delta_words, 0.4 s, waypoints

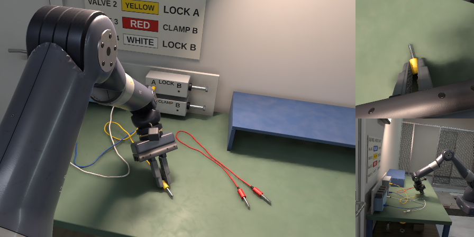R -5 537 491, 31 82 -49, -85 0 -53, 12. Base. Camera 555, 3 56 83, 100 -6 0

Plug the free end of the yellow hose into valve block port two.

R left 18 up 50 away 16 ccw 2 close 12 B500500500
